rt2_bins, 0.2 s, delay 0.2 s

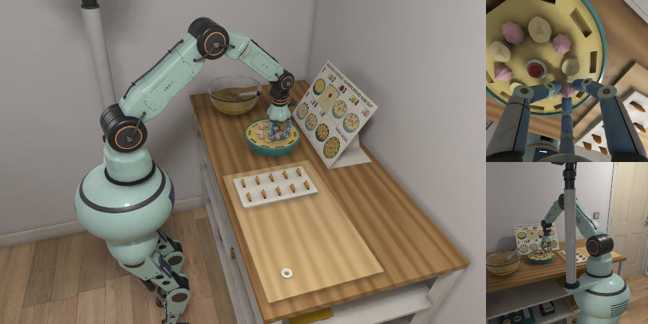R 563 141 77, 1 0 -100, -2 -100 0, 22, tips 0 -19 146, 17 8 147, -17 9 146. Base. Camera 104 -980 921, 21 74 -63, 96 -27 0

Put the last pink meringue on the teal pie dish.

0 128 128 125 128 128 128 243 128 128 128 128 128 128 128 128 128 128 128 128
